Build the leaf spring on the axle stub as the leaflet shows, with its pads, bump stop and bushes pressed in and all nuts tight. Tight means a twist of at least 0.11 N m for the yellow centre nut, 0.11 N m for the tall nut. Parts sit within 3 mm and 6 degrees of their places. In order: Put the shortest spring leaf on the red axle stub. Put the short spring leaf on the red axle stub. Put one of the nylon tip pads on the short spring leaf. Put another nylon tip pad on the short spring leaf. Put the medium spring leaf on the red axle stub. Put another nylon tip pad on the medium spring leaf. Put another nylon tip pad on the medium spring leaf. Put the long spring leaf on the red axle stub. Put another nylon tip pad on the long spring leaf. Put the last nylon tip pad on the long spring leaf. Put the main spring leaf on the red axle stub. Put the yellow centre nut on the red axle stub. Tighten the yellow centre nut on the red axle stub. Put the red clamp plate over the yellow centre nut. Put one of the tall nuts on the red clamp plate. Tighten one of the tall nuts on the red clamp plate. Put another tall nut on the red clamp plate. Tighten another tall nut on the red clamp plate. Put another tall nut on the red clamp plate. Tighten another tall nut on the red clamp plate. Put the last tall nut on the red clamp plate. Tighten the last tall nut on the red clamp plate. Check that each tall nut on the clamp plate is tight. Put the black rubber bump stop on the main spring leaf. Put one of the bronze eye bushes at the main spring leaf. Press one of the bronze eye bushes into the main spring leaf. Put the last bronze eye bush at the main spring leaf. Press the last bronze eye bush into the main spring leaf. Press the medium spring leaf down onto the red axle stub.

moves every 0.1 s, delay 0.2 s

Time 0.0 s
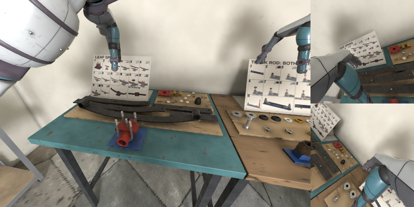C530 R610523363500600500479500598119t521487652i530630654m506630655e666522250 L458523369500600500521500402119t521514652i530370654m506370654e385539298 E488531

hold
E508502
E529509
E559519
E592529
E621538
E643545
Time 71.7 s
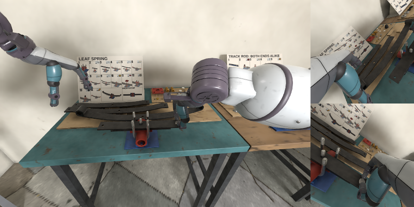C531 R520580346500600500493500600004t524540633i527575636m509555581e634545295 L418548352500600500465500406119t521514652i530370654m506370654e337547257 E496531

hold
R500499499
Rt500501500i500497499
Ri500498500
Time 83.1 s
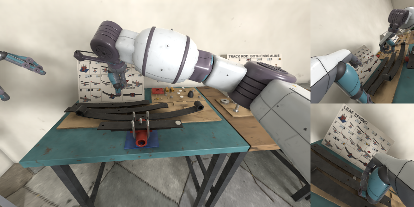C531 R453560374500600500493500600000t524548633i528566636m509554592e568531329 L369540358538589524447542426119t521514652i530370654m506370654e326547225 E496531

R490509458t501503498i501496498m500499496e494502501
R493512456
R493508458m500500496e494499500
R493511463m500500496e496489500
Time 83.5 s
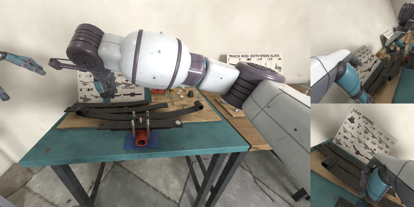C531 R447563358500600501493500600000t524549633i528565635m509554590e562532330 L370540358538589524447542426119t521514652i530370654m506370654e326548225 E496531

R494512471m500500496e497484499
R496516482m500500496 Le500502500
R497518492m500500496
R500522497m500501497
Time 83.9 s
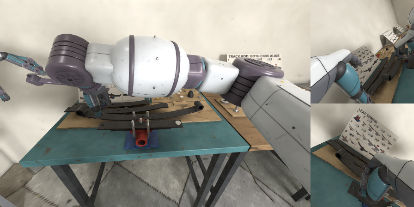C531 R444568344500600501493499600000t524549633i528565635m509554585e560530330 L370541358538589524447542426119t521514652i530370654m506370654e326549226 E496531

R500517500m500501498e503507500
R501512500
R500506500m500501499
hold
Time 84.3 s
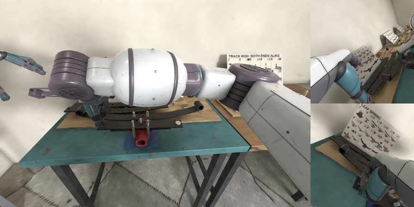C531 R444576343500600500493500600000t524549633i528565635m509555581e560533330 L370541358538589524447542426119t521514652i530370654m506370654e326549225 E496531

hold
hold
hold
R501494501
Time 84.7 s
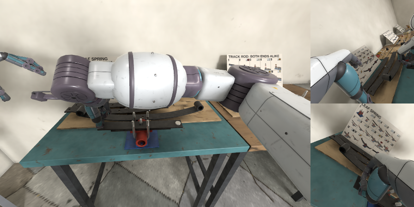C531 R444577343500600500493500600000t524549633i528565635m509556581e560534330 L369541358538589524447542426119t521514652i530370654m506370654e326548225 E496531

R501488501t500500499i499501499m500499503
R500482502t500493501i499509500m500499508
R500478503t500489502i498513500m500498510
R504476508t500490501m500501506e505486499
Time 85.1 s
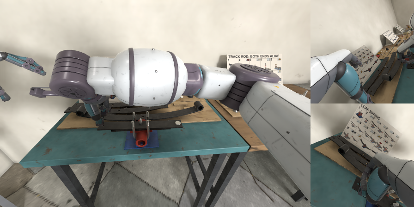C531 R444574343500600500493500600000t524548633i528566635m509555582e560533330 L369541358538589524447542426119t521514652i530370654m506370654e326548225 E496531

R510478515m500500505
R519483527t500498499i500502500
R525488536i500501500e527496496
R528494540
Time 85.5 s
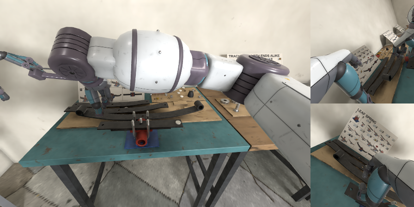C531 R447564348501600500493500600007t524538634i526578635m509554592e562527329 L370540358538589524447542426119t521514652i530370654m506370654e326548225 E496531

R527495540
R527497539
R529497539e524501495
R532500536
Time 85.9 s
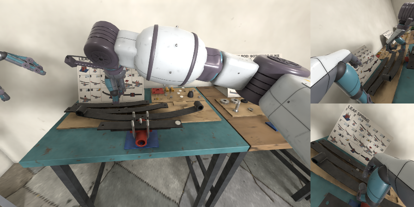C531 R458561364501600500493501600008t524538633i526579635m509554593e572527328 L369540358538589524447542426119t521514652i530370654m506370654e326548225 E496531

R535503533
R537505530e529506492
R538504529
R539504529
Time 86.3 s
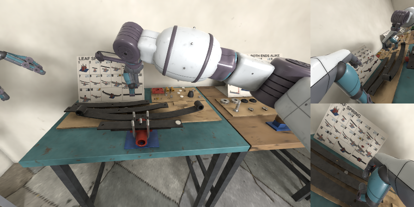C531 R472562379501600499493501600008t524538633i526579635m509554593e583529325 L369540358538589524447542426119t521514652i530370654m506370654e326548225 E496531

R539507529e527507490
R539508529
R539507528
R539508528e522506491
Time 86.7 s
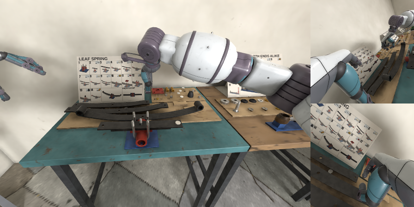C531 R488565391500600500493500600008t524538633i526579635m509554593e594532322 L369541358538589524447542426119t521514652i530370654m506370654e326549225 E496531

R539507529
R539506529
R538504529
R539506528e515503492
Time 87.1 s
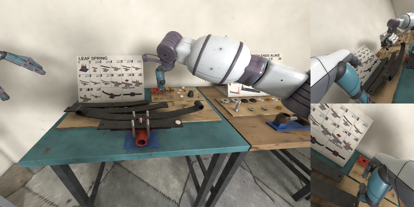C531 R505567403500600499493501600008t524538633i526579635m509554593e603533318 L370540358538589524447542426119t521514652i530370654m506370654e326548225 E496531

R539506527
R541505528
R542506528e511504493
R541507528
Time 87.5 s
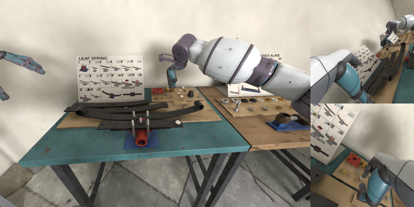C531 R521569415500600499493501600008t524538633i526579635m509554593e609535315 L369540358538589524447542426119t521514652i530370654m506370654e326548225 E496531

R537508527
R529516524
R521521521501500500500
R511524516e499508501
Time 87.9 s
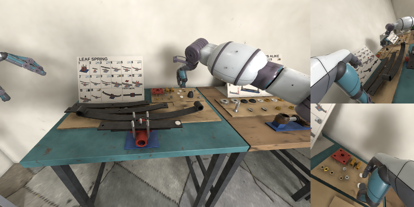C531 R538573427500600499493501600008t524538633i526579635m509554593e612538313 L369541358538589524447542426119t521514652i530370654m506370654e326548225 E496531

R505525511
R501522506
R500520502
R499516500
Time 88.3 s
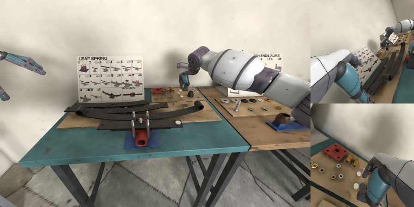C531 R542582433500600500492500600008t524538633i526579635m509554593e611542313 L370540358538589524447542426119t521514652i530370654m506370654e326548225 E496531

R499513499
R499511499
R500509499
R500506500
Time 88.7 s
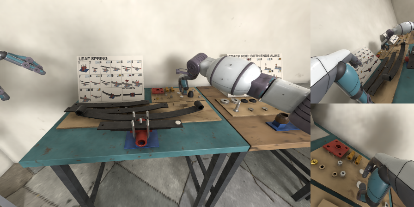C531 R542589433500600500493500600008t524538633i526579635m509554593e611545313 L369540358538589524447542426119t521514652i530370654m506370654e326548225 E496531

hold
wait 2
R500502500
R501504501
R501507502
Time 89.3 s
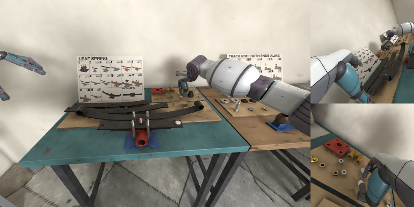C531 R542591433500600500493500600008t524538633i526579635m509554593e611547313 L369540358538589524447542426119t521514652i530370654m506370654e326548225 E496531

R500507502
R499507501
R499506501e500499500
R500504501
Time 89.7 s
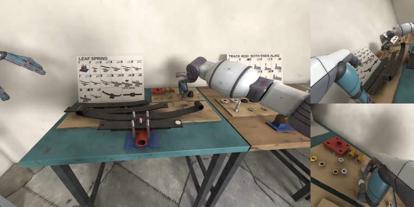C531 R542593433500600500493500600008t524538633i526579635m509554593e611548313 L369540358538589524447542426119t521514652i530370654m506370654e326548225 E496531

hold
hold
hold
Rt500502500i500498500
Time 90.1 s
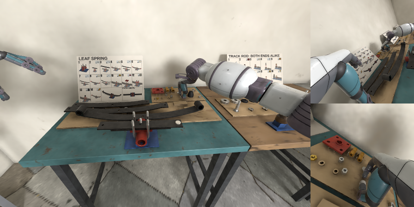C531 R542595434500600500493500600008t524538633i526579635m509554593e611547313 L369540358538589524447542426119t521514652i530370654m506370654e326548225 E496531

Rt500505500i500495500
Rt500505500
Ri501495500
Rt500502500i501495500
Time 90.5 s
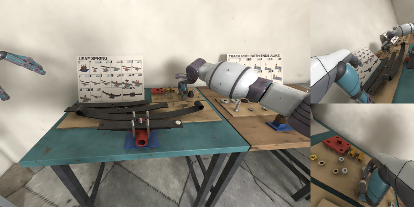C531 R542595434500600500493500600005t524539633i526577635m509554593e611548313 L369540358538589524447542426119t521514652i530370654m506370654e326548225 E496531

Rt500497500i501495500
Rt500499499i500499499m500500499
Rt501500499m500500497
Rt501504499i500499499m500499496
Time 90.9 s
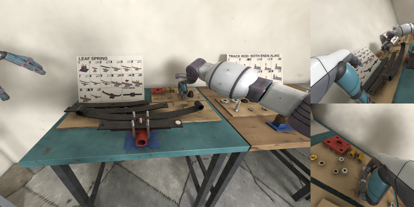C531 R542595434500600500493500600000t524542633i527571636m509554593e611547313 L369540358538589524447542426119t521514652i530370654m506370654e326548225 E496531

Rt500503500m500500496
Rm500500496
hold
Rm500501498
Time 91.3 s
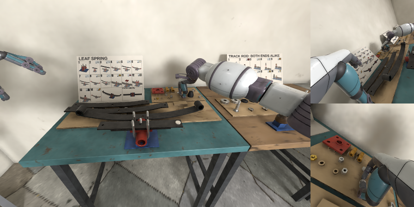C531 R542595434500600500493500600000t525543632i527571635m509554589e611548313 L369540358538589524447542426119t521514652i530370654m506370654e326548225 E496531

hold
R500499500
R500496499
R500495499t500501500i500498500
R500495499t500501500
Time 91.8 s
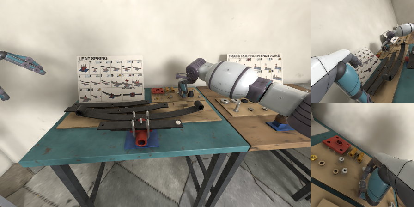C531 R542595434500600500493500600000t524543633i527570635m509555586e611547313 L369540358538589524447542426119t521514652i530370654m506370654e326548225 E496531

R500497500t500501500
Rt500502501i500498501m500500507
Rt500504501i500496501
Rt500505500
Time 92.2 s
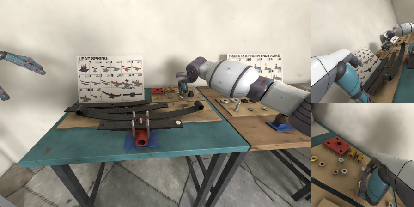C531 R542593433500600500493500600000t524544633i527569635m509555586e611547313 L369540358538589524447542426119t521514652i530370654m506370654e326548225 E496531

Rt500499500i500504500
R500499500t500494499i499509498
Rt500489500i499514498
Rt500489500i498512499
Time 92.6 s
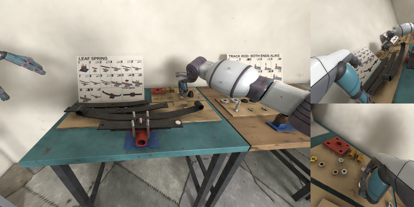C531 R542593433500600500493500600000t524547633i527567637m509555593e611547313 L369540358538589524447542426119t521514652i530370654m506370654e326548225 E496531

Rt500491500i499509500
Ri499504501
hold
hold
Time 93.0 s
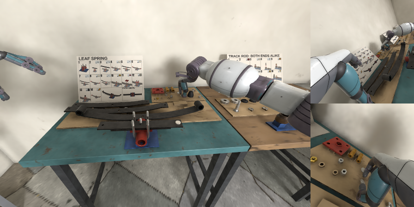C531 R542593433500600500493500600013t524535633i526582635m509555593e611547313 L369540358538589524447542426119t521514652i530370654m506370654e326548225 E496531

hold
R500499499
hold
hold
R501499500
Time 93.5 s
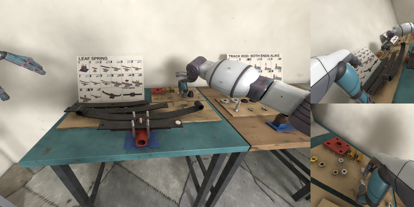C531 R542592433500600500493500600016t524533633i525584636m509555593e611547313 L369540358538589524447542426119t521514652i530370654m506370654e326548225 E496531

hold
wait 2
R500499500
hold
hold
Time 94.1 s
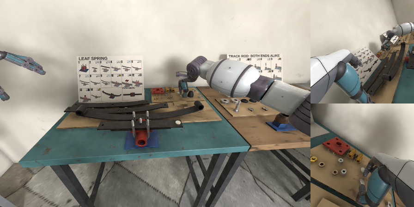C531 R542592433500600500493500600016t524533633i525584636m509555593e611546313 L369540358538589524447542426119t521514652i530370654m506370654e326548225 E496531

hold
R500499501
R500498503
R500498504
R500498505
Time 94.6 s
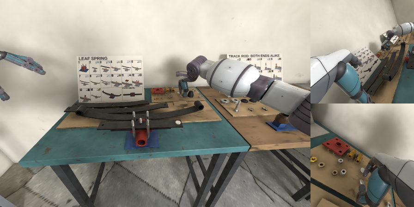C531 R542592434500600500493500600016t524533633i525584636m509555593e611546313 L369540358538589524447542426119t521514652i530370654m506370654e326548225 E496531

R500499506
R500500506
R500500505
R500500505
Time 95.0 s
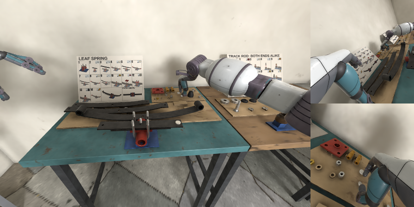C531 R542591436500600500493500600016t524533633i525584636m509555593e609546314 L369540358538589524447542426119t521514652i530370654m506370654e326548225 E496531

R500500505
R500501504
R500502502
R500504501
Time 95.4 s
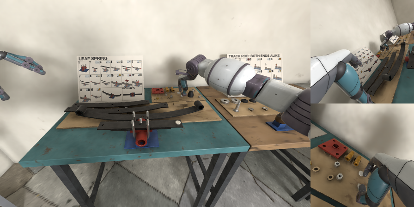C531 R542591438500600500492500600016t524533633i525584636m509555593e608546315 L369540358538589524447542426119t521514652i530370654m506370654e326548225 E496531

R500505501
R501505501
R501504500
R500502500
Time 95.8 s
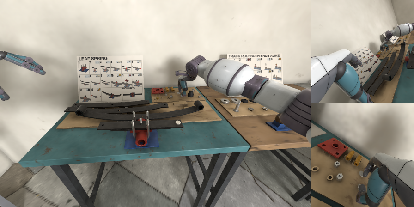C531 R542593438500600500493500600016t524533633i525584636m509555593e607547316 L369540358538589524447542426119t521514652i530370654m506370654e326548225 E496531

hold
hold
hold
hold
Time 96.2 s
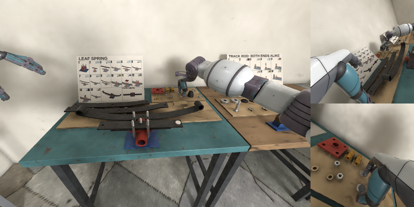C531 R542593439500600500493500600016t524533633i525584636m509555593e607547316 L369540358538589524447542426119t521514652i530370654m506370654e326548225 E496531

R500498499i500499499
R500497497t500502500i500497499m500499498
R501497495t500501500i500498500m499500500
R501498494t500501500i500499500
R500499493t500502500i500499500m500500498
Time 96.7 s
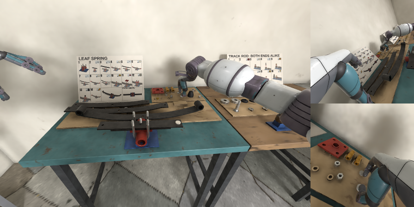C531 R542593438500600500493500600015t524533633i526583635m509555592e607547315 L369540358538589524447542426119t521514652i530370654m506370654e326548225 E496531

R499500493t500499500m500500501
R499501494t500501500i500500501
R499501495i500501500e503497498
R500503497
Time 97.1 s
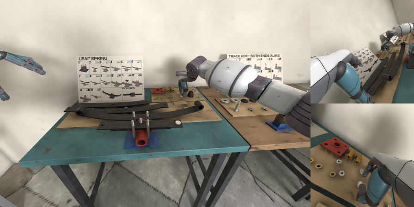C531 R543592435500600500493500600012t524535633i526581635m508554591e610547314 L369540358538589524447542426119t521514652i530370654m506370654e326548225 E496531

R500504499
R500507499
R500504500t500499500
R501502500
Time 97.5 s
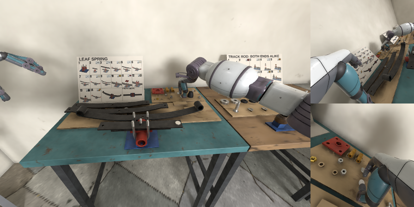C531 R542594434500600500493500600012t524535633i526582635m508554593e611548314 L369541358538589524447542426119t521514652i530370654m506370654e326548225 E496531

hold
hold
hold
Rt500501500i500499500
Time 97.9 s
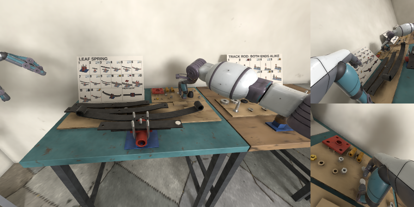C531 R542595434500600500493500600013t524535633i526582635m508554593e611548313 L369541358538589524447542426119t521514652i530370654m506370654e326548225 E496531

Rt500505500i500495500
hold
Ri501495500
Ri501495500
Ri501495500
Rt500501500i500495500
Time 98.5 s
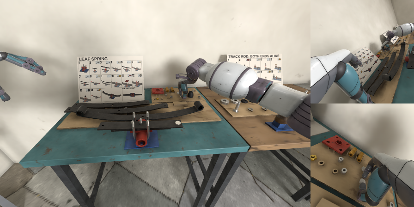C531 R542595434500600500493500600006t524539633i526577635m508554593e611548313 L369541358538589524447542426119t521514652i530370654m506370654e326548225 E496531

Rt500500499i500499499m500500499
Rt500501498i500499498m500499496
hold
Rt500504499i500497499m500500496
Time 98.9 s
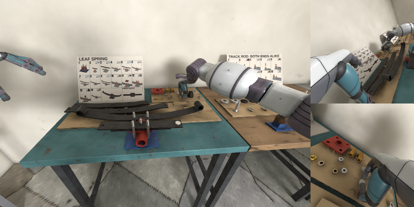C531 R542595434500600500493500600005t524538634i527574636m508554593e611548313 L369541358538589524447542426119t521514652i530370654m506370654e326548225 E496531

Rm500500496
Rm500500496
Rm500500496
hold
